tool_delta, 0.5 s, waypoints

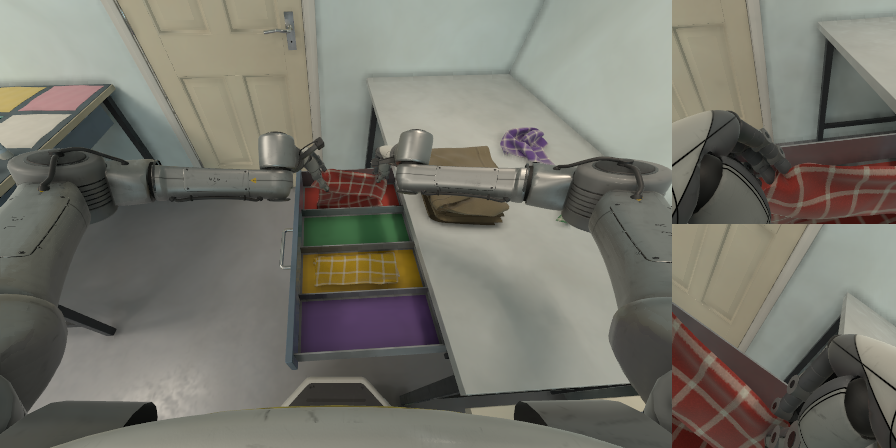R 138 545 621, -8 99 8, -13 -9 99, 0, tips 17 43 134, 25 56 136, 6 54 137, -12 51 131. L -37 509 577, 50 86 5, 23 -8 -97, 69, tips 12 -8 134, 25 -94 135, 6 -93 135, -11 -94 131. Base. Head 0 52. Camera 1376, 0 79 62, 100 0 0

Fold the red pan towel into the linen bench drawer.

R501497476500504502500t502521491i497484494m500491495r500501500 L519508473499519491500t500500500i500501499m500500500r500500500 B500500500
